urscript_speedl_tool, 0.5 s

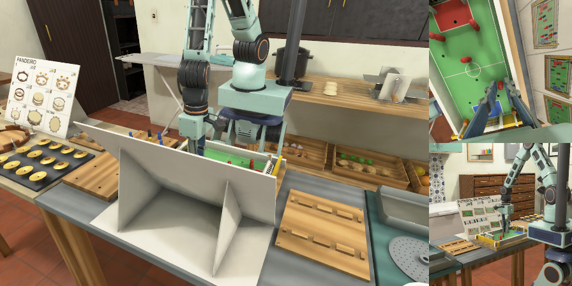R -46 427 587, 0 100 -1, -43 0 -90, 22. Base. Camera 1296, 1 50 86, 100 -1 0

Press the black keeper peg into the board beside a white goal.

speedl(in_tool([-0.004, 0.000, -0.066, 0.00, 0.00, 0.00]), a=5)
rq_move(215)
set_base([0.000, 0.000, 0.000])
